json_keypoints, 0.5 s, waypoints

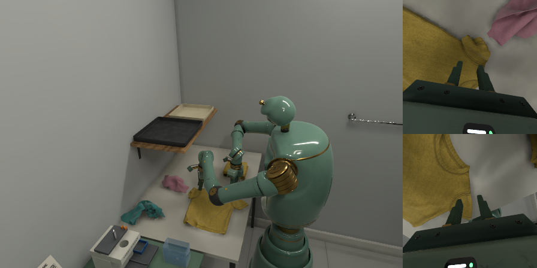R 324 -89 84, 4 4 -100, -32 -94 -5, 34. L 519 -25 79, 20 2 -98, 37 -93 6, 34. Base. Camera 102 1119 1010, 29 -85 -43, -95 -31 -3
{"right": {"points": [319.2, -93.3, 203.8, 333.1, -62.9, 85.4, 315.5, -114.1, 82.6]}, "left": {"points": [494.7, -27.5, 196.8, 529.3, -49.8, 80.9, 509.0, 0.5, 77.9]}, "base": [0.0, 0.0, 0.000]}

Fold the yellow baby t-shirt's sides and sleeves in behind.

{"right": {"points": [313.4, -77.5, 167.7, 318.9, -44.9, 49.2, 309.8, -98.2, 46.5]}, "left": {"points": [518.4, -77.6, 166.8, 542.7, -94.2, 47.3, 532.7, -40.9, 50.2]}, "base": [0.0, -0.2, 0.000]}
